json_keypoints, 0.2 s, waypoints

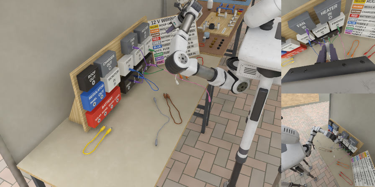R 681 -158 420, 67 -13 -73, -22 -97 -3, 12. Base. Camera 145 1166 1051, 39 -69 -61, -88 -46 -4
{"arm": {"points": [600.6, -142.3, 507.4, 684.3, -142.4, 420.0, 677.1, -173.8, 419.0]}, "base": [0.0, 0.0, 0.000]}

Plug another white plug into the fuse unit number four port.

{"arm": {"points": [618.3, -162.9, 491.9, 700.4, -167.8, 403.9, 695.7, -187.6, 402.9]}}
